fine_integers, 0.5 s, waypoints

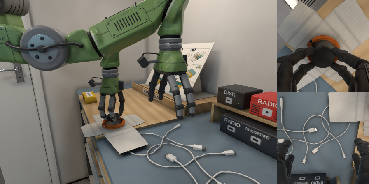R 514 -321 147, 0 0 -100, 0 100 0, 126, tips 18 -74 147, 18 74 147, -18 74 147, -18 -74 147. L 404 -111 55, 0 0 -100, 66 75 0, 35, tips 19 26 146, 18 -26 146, -18 -25 146, -18 25 146. Base. Camera 256 -700 308, 38 88 -27, 91 -40 -3
51402,-32078,14701,3,-31410,38,12610,1843,-7404,14659,1842,7385,14665,-1842,7381,14667,-1842,-7390,14663,40376,-11084,5478,11060,29397,-7,3538,1888,2579,14642,1842,-2560,14634,-1842,-2481,14610,-1842,2500,14605,0,0,0

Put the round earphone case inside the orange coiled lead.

51470,-32014,14660,3,-31408,47,12610,1843,-7381,14669,1842,7363,14674,-1842,7363,14674,-1842,-7362,14675,40457,-10901,3878,11045,29389,78,2003,1823,2106,14476,1842,-1825,14470,-1842,-1623,14365,-1842,1792,14443,-2,4,0
